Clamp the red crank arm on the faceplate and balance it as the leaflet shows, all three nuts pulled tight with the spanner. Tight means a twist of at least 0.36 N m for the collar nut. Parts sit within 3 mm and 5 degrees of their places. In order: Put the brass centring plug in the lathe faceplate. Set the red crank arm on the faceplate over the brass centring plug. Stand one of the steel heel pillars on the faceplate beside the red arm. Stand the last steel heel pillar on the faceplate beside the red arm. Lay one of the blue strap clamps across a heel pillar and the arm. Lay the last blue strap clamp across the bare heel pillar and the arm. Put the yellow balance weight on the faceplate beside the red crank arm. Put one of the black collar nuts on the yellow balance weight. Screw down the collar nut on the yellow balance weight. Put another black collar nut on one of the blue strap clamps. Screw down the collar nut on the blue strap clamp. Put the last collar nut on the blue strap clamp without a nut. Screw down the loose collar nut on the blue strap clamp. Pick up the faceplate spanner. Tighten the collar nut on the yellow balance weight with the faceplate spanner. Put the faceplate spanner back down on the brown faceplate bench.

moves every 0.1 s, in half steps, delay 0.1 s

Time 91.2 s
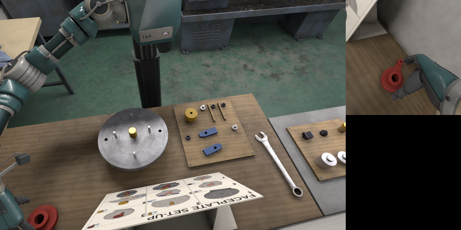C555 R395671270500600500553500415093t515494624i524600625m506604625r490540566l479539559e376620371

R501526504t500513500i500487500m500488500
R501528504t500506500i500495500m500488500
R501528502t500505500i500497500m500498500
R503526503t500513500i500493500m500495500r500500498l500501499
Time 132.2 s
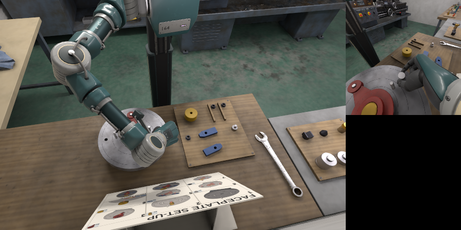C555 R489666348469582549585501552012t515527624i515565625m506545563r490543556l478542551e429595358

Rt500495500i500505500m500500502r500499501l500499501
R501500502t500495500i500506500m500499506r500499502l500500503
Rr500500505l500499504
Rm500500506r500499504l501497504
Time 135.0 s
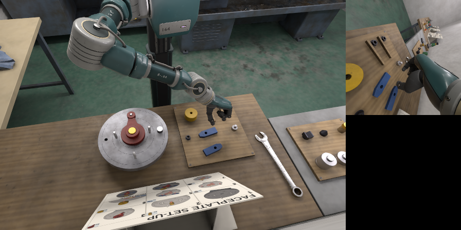C555 R547665359516592463591501542021t515522624i515572625m506543574r490540566l479539560e448577356

R560508514470504487500
R570510518466504486500
R572510519465504484500
R558518516470504487500
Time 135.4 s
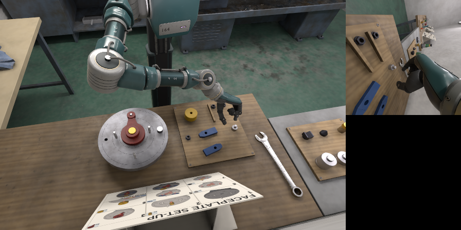C555 R561666361523580444592500539021t515522624i515572625m506543574r490540566l479539560e452598354

R539528511479504491500
R519524506489502495500
hold
R501502502
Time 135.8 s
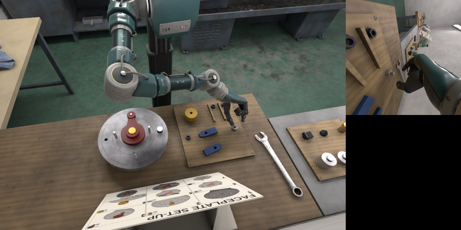C555 R568670362526571434593500536021t515522624i515572625m506543574r490540566l479539560e459611356

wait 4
R501500502
hold
hold
R501518502
R500536502e501518506
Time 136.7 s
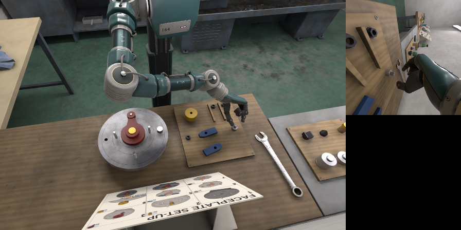C555 R568671362526571434593500537021t515522624i515572625m506543574r490540566l479539560e460612357

R500540500
R502534500
R501532502
R501526504
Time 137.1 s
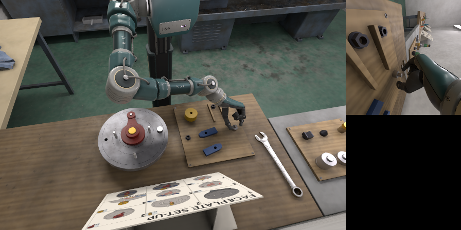C555 R568678362526571434593500537021t515522624i515572625m506543574r490540566l479539560e460616358

R501516502
hold
hold
Rt500503500i499498500
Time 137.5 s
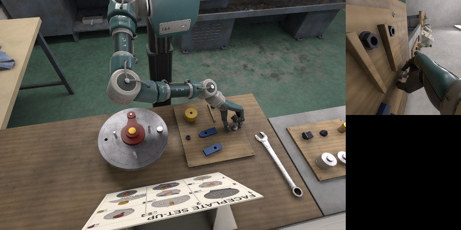C555 R568682362526571434593500537021t515522624i515572625m506543574r490540566l479539560e460619359

Rt500505500i499496500
Ri500496500
Rt500504500i500495500
Rt500504500i500495500
Rt500504500i500495500
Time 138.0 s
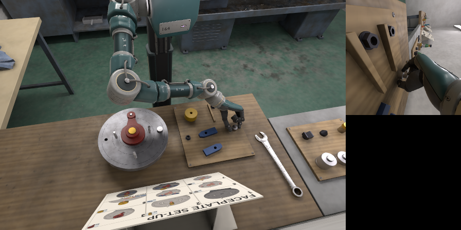C555 R568682362526571434593500537014t515527624i515568625m506543574r490540566l479539560e460619359

Rt500504500i500495500
Rt500501500i500498500
Rt500506498i501494498m500500499r500500499l500500499
Rt501511496i502488496m500500497r500500497l501500497
Rt501514496i502486496
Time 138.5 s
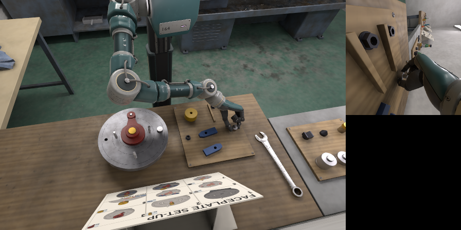C555 R568682362526571434593500537009t515529624i515564625m506544574r490540566l478539559e460619359

Ri502487496m500500497r500500497l501501497
Ri502487496m500500497r500500497l501500497
R501494504m500500497l500500498
R501488504m500500497r500500497l500500498
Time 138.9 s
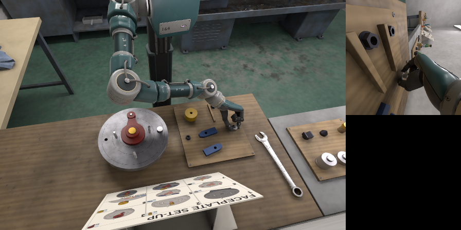C555 R568682362526571434593500537008t515530624i515563625m507544569r490540561l479539555e460619359

R501484502
R501482502m500500497r500501497l500501498
R501478502
R501476502m500500497r500501498l500501498
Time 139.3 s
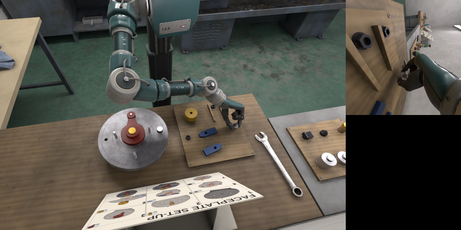C555 R568679362526571434593500537008t515530624i515563625m507544566r490541558l479540553e460617358

R501484502
hold
Rm500501498r499501499l500501499
hold
R501500502502500500500
R501498502511504505500
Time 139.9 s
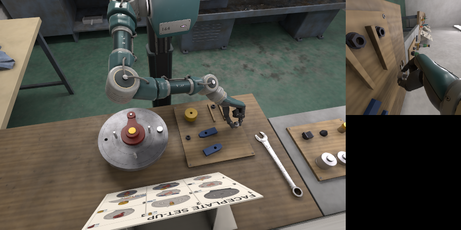C555 R568676362526571434593500537009t515530624i515563625m507545563r490542556l478542551e460615358

R500498498522508509500
R501498496528510511500
R499500498532510512500e516456491
R499498498533512510500
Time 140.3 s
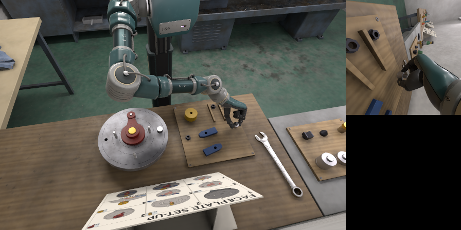C555 R567677362518583446595500531009t515530624i515563625m507545562r490542556l478542551e462608356

R499498498533512510500
R499500498535512510500
R501498496535512508500
R499500496535512508500
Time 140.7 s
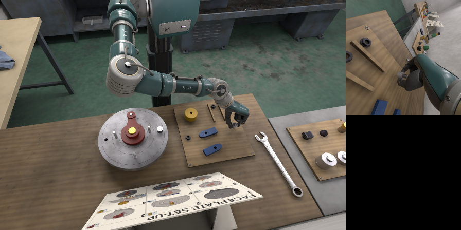C555 R567677362507594468597500523009t515530624i515563625m507545562r490542556l478542551e465601355

R497500495533512508500e506482499
R499500496534512506500
R499500496534510504500
R497502497536510504500
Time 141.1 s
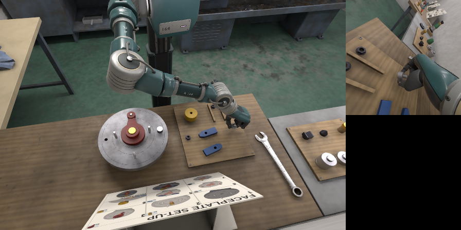C555 R566677361501600493599500514009t515530624i515563625m507545562r490542556l478542551e465600355

R497502497536512504500
R497504497534512502500
R497504497534512502500e497538505
R497502495534512502500
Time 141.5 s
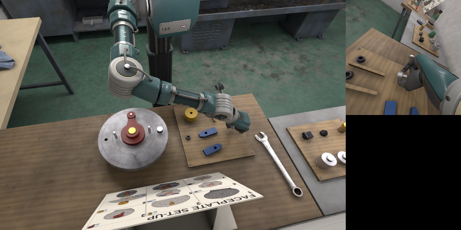C555 R565678361499598519600500506009t515530624i515563625m507545562r490542556l478542551e463608356

R499502496534512502500
R497504497535512500500
R497506497535510498500
R495506495535510498500
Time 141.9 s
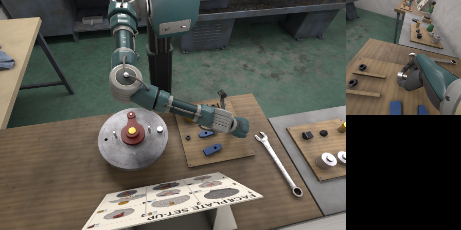C555 R564678360501591541600500498009t515530624i515563625m507545562r490542556l478542551e463615358

R497504497535512498500
R496506499533512498500
R496510499529510499500e507528512
R496514499521508499500e508520510
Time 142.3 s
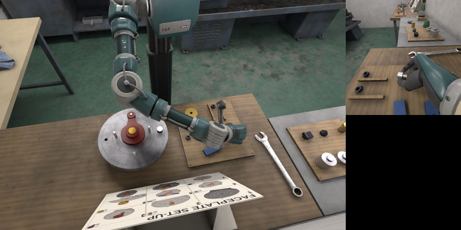C555 R564679360507577563599499489009t515530624i515563625m507545562r490542556l478542551e463623361

R498514500513504499500
R500510502
hold
hold
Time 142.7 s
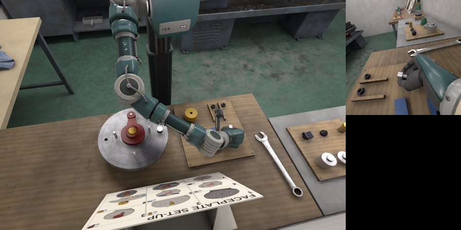C555 R563682360510569571599500486009t515530624i515563625m507545562r490542556l478542551e464627362

hold
Rt501507498i501493498
Rt499500500i500499500
Rt500499500i500501500
Rt500499500i500502500
Rt501498500i500502500
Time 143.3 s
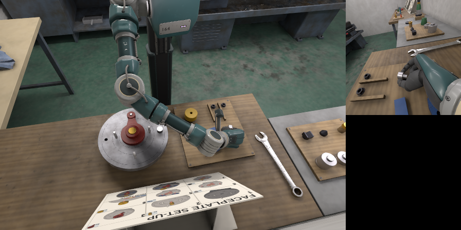C555 R563682360510570571599500486011t514528624i515565626m507545562r490542556l478542551e464627362

Rt500497500i500502500
Rt500494500i500506500m500499504r500500502l501498502
Rt500495500m500499506r500498506l501498503
Rm500500506l501498506
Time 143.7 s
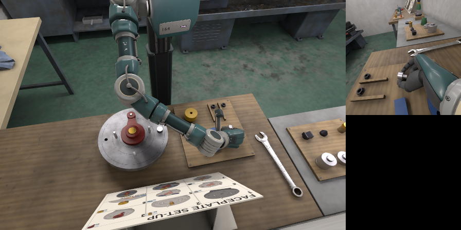C555 R563682360510570571599500486016t515525624i515568625m507544563r490542557l478541551e464627362

Rm499500506r500499503
Rm499500506r500500502
Rm500500502r500500502l500500502
R501498504494500501500m500500502
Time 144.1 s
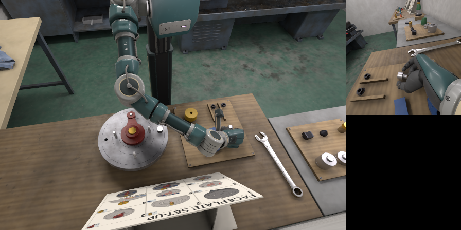C555 R563682360510570571599500486021t515522624i515572625m506544571r490540562l479539557e464627362

R503496507481500502500m500500502r500500502l500500502
R503492507470500503500r500500502
R501492506466500504500
R502492509464500506500
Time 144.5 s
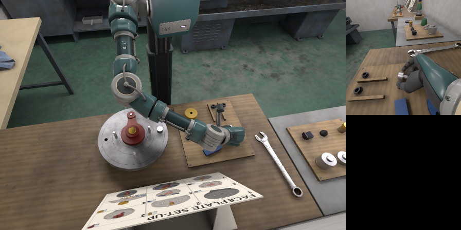C555 R563681360509578562599500486021t515522624i515572625m506543574r490540565l478539559e461623361

R502494509464500506500e496442481
R502494511464500506500e502436482
R502494511462500505500
R502494511462500505500
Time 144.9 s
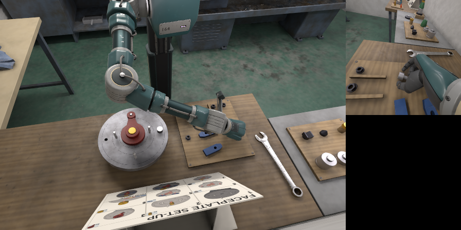C555 R563681360505592539599500486021t515522624i515572625m506543574r490540566l478539559e460611357

R502496511464500506500
R504498511464500506500
R502500511464500506500e520466501
R502500511464500506500e506508501
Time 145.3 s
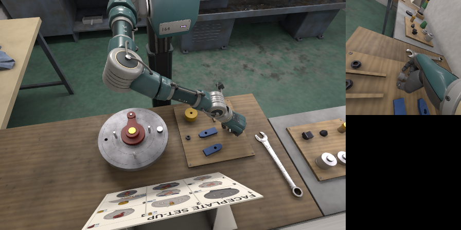C555 R563680361502599512599500486021t515522624i515572625m506543574r490540566l478539559e465595355

R502500509462500505500e510518502
R502498509462500505500
R504500509462500505500
R504502509462500505500
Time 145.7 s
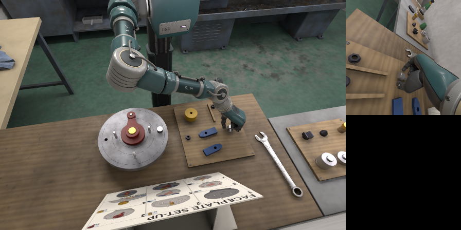C555 R563680362497599485599500486021t515522624i515572625m506543574r490540566l478539559e467597355

R502502509462500505500
R502504509462500505500
R502504509462500505500
R502504509462500505500e530536513
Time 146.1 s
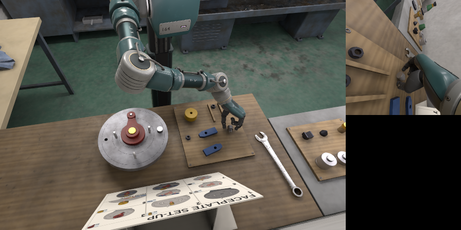C555 R563681362494590458599500486021t515522624i515572625m506543574r490540566l478539559e473601357

R502504511464500506500e524544514
R502506511464500506500e523554518
R502506509462500505500e518564521
R501506506464500504500e516554520
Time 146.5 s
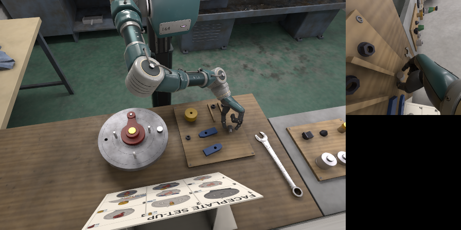C555 R564681363490573432599500486021t515522624i515572625m506543574r490540566l478539559e479613361

R501506506468500505500e518540519
R501504504477500503500
R501502504489500502500
hold
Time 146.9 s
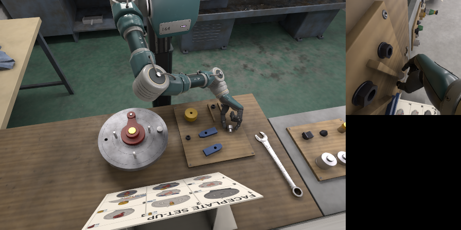C555 R564682363489558420599500486021t515522624i515572625m506543574r490540566l478539559e482618363

hold
hold
Rt500502500i500497500
Rt500505500i500495500
Ri500495500
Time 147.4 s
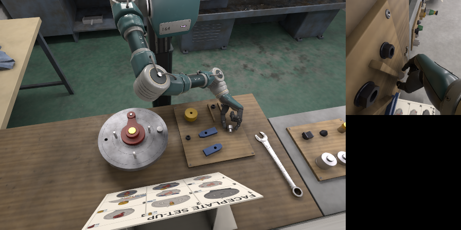C555 R564682363488557419599500486019t515523624i515571626m506543574r490540566l478539559e482618364

Rt500504500i500495500
Rt500504500i500495500
Rt500504500i500495500
Rt500504500i500494500
